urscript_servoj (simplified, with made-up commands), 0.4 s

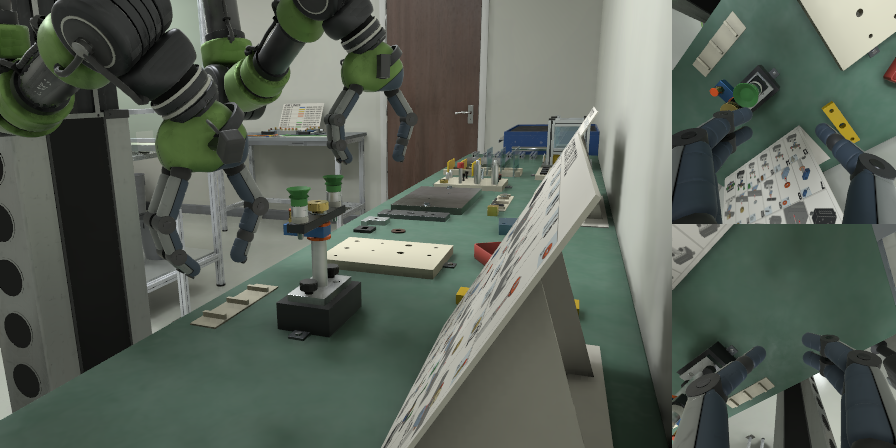R joints 19 -15 121 40 -96 109, 382 -251 161, 0 0 -100, -50 -87 0, 40, tips 0 -29 145, 12 28 147, -12 28 147. L joints -33 3 116 -37 -104 -118, 447 57 234, -2 -4 -100, 72 69 -4, 69, tips 0 44 145, 12 -42 146, -12 -42 146. Torso joints 816. Base. Camera 711 -693 313, -39 89 -23, 92 39 -3
right: servoj([0.3318, -0.2557, 2.1106, 0.6903, -1.6694, 1.8963])
right: rq_move(175)
right: set_thumb([0.000, -0.029, 0.145])
right: set_index([0.012, 0.028, 0.147])
right: set_middle([-0.012, 0.028, 0.147])
left: servoj([-0.5682, 0.0587, 2.0264, -0.6544, -1.8214, -2.0579])
left: rq_move(115)
left: set_thumb([0.000, 0.044, 0.145])
left: set_index([0.012, -0.042, 0.146])
left: set_middle([-0.012, -0.042, 0.146])
set_torso([0.816])
set_base([0.000, 0.000, 0.0000])

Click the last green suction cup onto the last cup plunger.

right: servoj([0.3310, -0.2557, 2.1108, 0.6895, -1.6693, 1.8969])
left: servoj([-0.2629, 0.0792, 1.9428, -0.6717, -1.7382, -2.0719])
left: rq_move(114)
left: set_thumb([0.000, 0.045, 0.145])
